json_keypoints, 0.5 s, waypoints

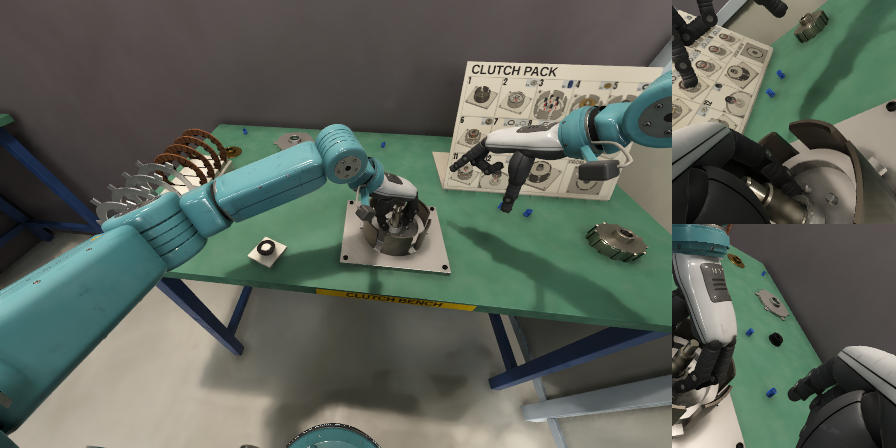R 559 -220 147, 10 9 -99, 77 62 13, 72, tips 15 -12 123, 16 105 124, 6 44 75. L 551 -82 43, 4 -9 -100, -48 87 -9, 27, tips 17 -26 124, 24 -69 125, 7 -67 124. Base. Camera 184 8 423, 67 7 -74, 10 -100 0
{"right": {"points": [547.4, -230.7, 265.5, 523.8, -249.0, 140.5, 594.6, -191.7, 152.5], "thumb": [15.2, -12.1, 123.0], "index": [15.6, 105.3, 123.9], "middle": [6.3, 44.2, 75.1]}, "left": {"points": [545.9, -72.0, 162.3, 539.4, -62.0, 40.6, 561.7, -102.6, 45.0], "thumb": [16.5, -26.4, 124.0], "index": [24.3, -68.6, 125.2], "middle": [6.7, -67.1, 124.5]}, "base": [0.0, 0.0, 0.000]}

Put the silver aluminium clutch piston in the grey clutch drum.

{"right": {"points": [567.7, -279.0, 240.1, 552.6, -290.8, 116.6, 606.6, -247.0, 125.7], "thumb": [15.3, 3.8, 124.3], "index": [15.5, 89.4, 125.2], "middle": [6.4, 44.0, 74.4]}, "left": {"points": [545.8, -71.9, 161.3, 538.8, -60.9, 39.5, 562.3, -103.7, 44.1], "thumb": [16.5, -24.8, 124.1], "index": [24.4, -70.5, 125.3], "middle": [6.7, -68.9, 124.6]}}
